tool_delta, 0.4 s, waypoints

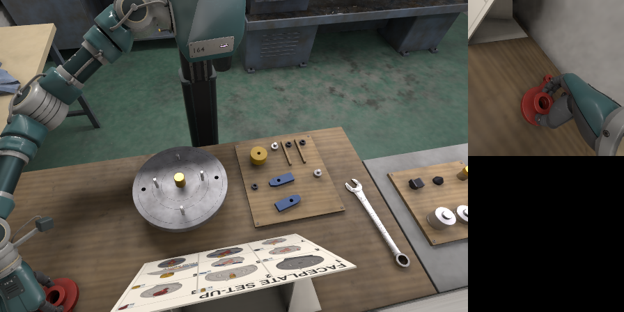R -412 716 89, 0 100 0, 52 0 -85, 48, tips 15 13 124, 24 77 125, 6 75 125, -10 40 66, -22 39 59. Base. Camera 734, 2 82 58, 100 -2 0

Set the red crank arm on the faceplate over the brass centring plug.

R499500487500500500481t502535492i498482496m499483495r500500495l501500497 B500500500
